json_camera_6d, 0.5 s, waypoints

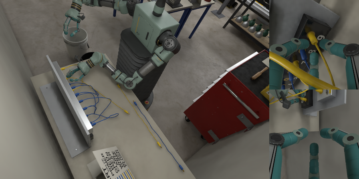R -426 -363 1007, -35 93 11, -81 -24 -53, 26, tips 0 -21 147, 18 11 146, -18 11 146. L -444 -84 1078, -81 58 -9, -41 -45 79, 22, tips 0 20 146, 17 -10 146, -16 -9 146. Base. Camera 1018, 20 -53 -83
{"right": {"position": [-0.426, -0.363, 1.007], "rotation": [0.466, 0.278, -0.840, -0.813, -0.241, -0.531], "gripper": 0.026, "thumb": [0.000, -0.021, 0.147], "index": [0.018, 0.011, 0.146], "middle": [-0.018, 0.011, 0.146]}, "left": {"position": [-0.444, -0.084, 1.078], "rotation": [-0.415, -0.681, -0.604, -0.409, -0.453, 0.792], "gripper": 0.022, "thumb": [0.000, 0.020, 0.146], "index": [0.017, -0.010, 0.146], "middle": [-0.016, -0.009, 0.146]}, "base": [0.000, 0.000, 0.000]}

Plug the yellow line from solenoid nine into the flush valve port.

{"right": {"position": [-0.426, -0.363, 1.007], "rotation": [0.466, 0.279, -0.840, -0.813, -0.240, -0.531], "gripper": 0.027, "thumb": [0.000, -0.021, 0.147], "index": [0.018, 0.010, 0.146], "middle": [-0.018, 0.010, 0.147]}, "left": {"position": [-0.331, -0.133, 1.021], "rotation": [-0.412, -0.830, -0.377, -0.163, -0.339, 0.926], "gripper": 0.027, "thumb": [0.000, 0.021, 0.146], "index": [0.019, -0.010, 0.146], "middle": [-0.018, -0.011, 0.147]}, "base": [0.000, 0.000, 0.000]}
